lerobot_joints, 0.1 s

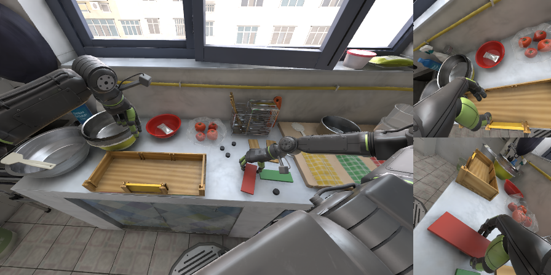R joints -1 94 -38 111 120 -21 -58, 337 -379 30, 1 1 -100, 69 72 1, 51, tips 15 8 124, 24 74 125, 6 74 125, -9 40 57, -21 40 52. L joints 97 19 -83 80 79 -90 58, 538 40 271, -31 1 -95, -95 4 31, 33, tips 15 -23 124, 24 -71 125, 6 -71 125, -10 -40 66, -21 -39 60. Torso joints 420. Base. Head -25 45. Camera 96 -37 612, 64 -30 -71, -42 -91 0
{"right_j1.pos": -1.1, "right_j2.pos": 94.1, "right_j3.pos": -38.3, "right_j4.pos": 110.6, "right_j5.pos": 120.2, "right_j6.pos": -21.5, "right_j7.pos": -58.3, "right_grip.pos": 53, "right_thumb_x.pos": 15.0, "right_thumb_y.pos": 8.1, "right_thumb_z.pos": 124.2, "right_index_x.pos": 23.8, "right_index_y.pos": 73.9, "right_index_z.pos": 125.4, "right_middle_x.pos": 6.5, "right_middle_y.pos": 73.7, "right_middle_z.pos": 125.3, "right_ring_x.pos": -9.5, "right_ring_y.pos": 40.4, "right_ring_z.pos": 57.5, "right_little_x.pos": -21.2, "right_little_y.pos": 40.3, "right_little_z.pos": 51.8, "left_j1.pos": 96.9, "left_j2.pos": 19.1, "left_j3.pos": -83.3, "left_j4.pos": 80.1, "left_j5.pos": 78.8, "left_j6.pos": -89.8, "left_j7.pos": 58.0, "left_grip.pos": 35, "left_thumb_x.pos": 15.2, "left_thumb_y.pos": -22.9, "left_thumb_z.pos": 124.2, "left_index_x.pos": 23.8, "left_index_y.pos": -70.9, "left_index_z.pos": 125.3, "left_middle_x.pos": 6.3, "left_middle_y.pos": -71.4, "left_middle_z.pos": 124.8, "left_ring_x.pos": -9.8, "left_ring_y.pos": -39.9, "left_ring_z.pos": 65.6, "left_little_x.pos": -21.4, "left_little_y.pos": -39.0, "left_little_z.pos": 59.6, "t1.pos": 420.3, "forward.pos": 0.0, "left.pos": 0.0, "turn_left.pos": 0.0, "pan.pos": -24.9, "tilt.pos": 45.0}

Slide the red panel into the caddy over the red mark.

{"right_j1.pos": -0.5, "right_j2.pos": 95.4, "right_j3.pos": -38.6, "right_j4.pos": 111.2, "right_j5.pos": 121.8, "right_j6.pos": -21.5, "right_j7.pos": -58.9, "right_grip.pos": 37, "right_thumb_x.pos": 15.1, "right_thumb_y.pos": 19.9, "right_thumb_z.pos": 124.4, "right_index_x.pos": 22.7, "right_index_y.pos": 68.3, "right_index_z.pos": 124.5, "right_middle_x.pos": 6.3, "right_middle_y.pos": 69.1, "right_middle_z.pos": 124.3, "right_ring_x.pos": -10.5, "right_ring_y.pos": 41.4, "right_ring_z.pos": 56.5, "right_little_x.pos": -21.0, "right_little_y.pos": 40.5, "right_little_z.pos": 51.4, "left_j1.pos": 96.9, "left_j2.pos": 19.1, "left_j3.pos": -83.3, "left_j4.pos": 80.1, "left_j5.pos": 78.8, "left_j6.pos": -89.7, "left_j7.pos": 58.0, "left_grip.pos": 35, "left_thumb_x.pos": 15.2, "left_thumb_y.pos": -23.0, "left_thumb_z.pos": 124.2, "left_index_x.pos": 23.7, "left_index_y.pos": -71.8, "left_index_z.pos": 125.1, "left_middle_x.pos": 6.3, "left_middle_y.pos": -71.5, "left_middle_z.pos": 124.7, "left_ring_x.pos": -9.8, "left_ring_y.pos": -40.0, "left_ring_z.pos": 65.8, "left_little_x.pos": -20.9, "left_little_y.pos": -39.1, "left_little_z.pos": 59.0, "t1.pos": 420.3, "forward.pos": -0.1, "left.pos": 0.0, "turn_left.pos": 0.0, "pan.pos": -24.9, "tilt.pos": 45.0}
